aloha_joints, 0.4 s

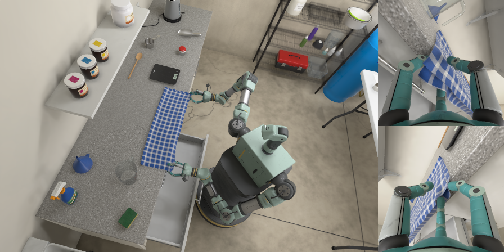R joints 75 142 -144 110 -73 -66 12, 33 -696 925, 75 -65 -13, -10 8 -99, 34, tips 0 -26 146, 22 12 146, -22 12 146. L joints 47 -4 -93 93 -25 -60 -77, 462 -288 906, 70 -71 0, 0 0 100, 30, tips 0 22 147, 21 -12 146, -20 -12 147. Torso joints 336. Camera 765 154 2348, -34 -38 -86, -84 53 10
[0.824, -0.069, -1.617, 1.619, -0.434, -1.052, -1.342, 0.21, 0.000, 0.022, 0.147, 0.021, -0.012, 0.146, -0.020, -0.012, 0.147, 1.317, 2.483, -2.511, 1.917, -1.274, -1.147, 0.203, 0.24, 0.000, -0.026, 0.146, 0.022, 0.012, 0.146, -0.022, 0.012, 0.146, 0.336]

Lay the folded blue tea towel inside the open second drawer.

[0.850, -0.063, -1.606, 1.653, -0.325, -1.077, -1.399, 0.10, 0.000, 0.014, 0.147, 0.014, -0.008, 0.146, -0.013, -0.007, 0.147, 1.321, 2.496, -2.521, 1.921, -1.282, -1.169, 0.209, 0.28, 0.000, -0.028, 0.147, 0.025, 0.014, 0.146, -0.024, 0.014, 0.146, 0.336]
